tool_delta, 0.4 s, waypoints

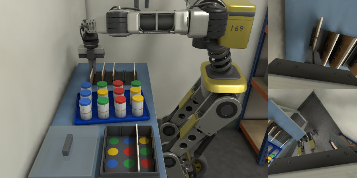R 44 266 1365, 0 100 0, 47 0 88, 110. L -185 495 1063, 0 100 0, 100 0 2, 3. Base. Camera 533, 0 48 87, 100 -1 0

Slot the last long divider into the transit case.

L500500466500500500498 B500500500
